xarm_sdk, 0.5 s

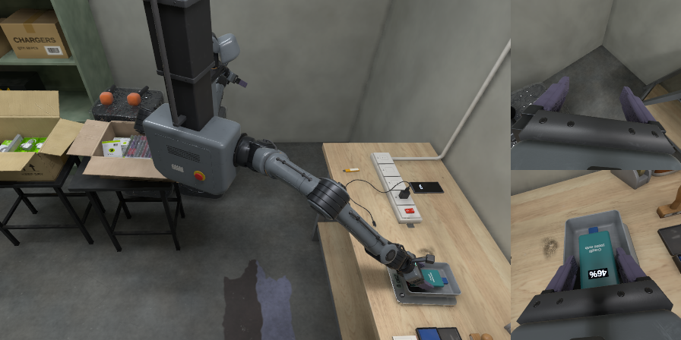R -11 -924 944, 29 -71 -64, -93 -38 0, 72. L 722 164 1099, 69 -32 -64, -42 -91 0, 94. Base. Camera -762 -538 2021, 66 26 -71, 39 -92 3
right.set_servo_cartesian([-10.8, -924.1, 944.4, -179.7, -50.5, -68.1])
right.set_gripper_position(653)
left.set_servo_cartesian([722.5, 163.7, 1099.1, -179.9, -49.9, -25.2])
left.set_gripper_position(850)
base.move(0.0, 0.0, 0.0)

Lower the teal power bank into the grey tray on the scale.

right.set_servo_cartesian([-29.4, -867.3, 1013.4, -180.1, -49.1, -69.3])
right.set_gripper_position(737)
left.set_servo_cartesian([722.4, 163.6, 1099.3, -180.0, -49.9, -25.1])
base.move(-0.1, 0.2, 0.0)
